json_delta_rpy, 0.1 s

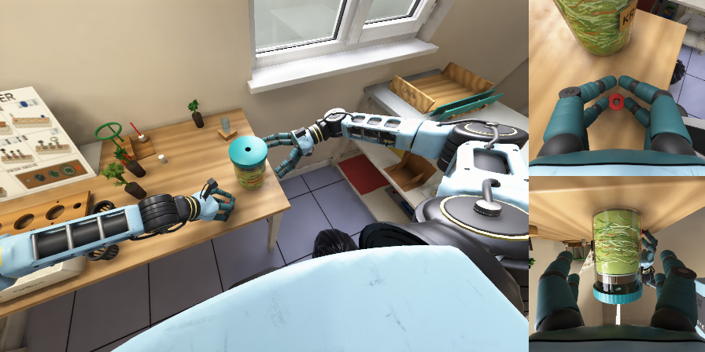R 456 -194 97, 5 92 -38, -100 6 1, 112, tips 19 -66 131, 19 66 131, -19 66 131, -19 -66 131. L 389 -8 29, 25 -62 -74, -93 -38 0, 1, tips 18 9 128, 19 -8 127, -19 -18 131, -19 17 131. Base. Camera 118 -27 558, 51 -20 -84, -37 -93 0

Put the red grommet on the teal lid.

{"left": {"position": {"x": 0.1, "y": -0.1, "z": 6.2}}}
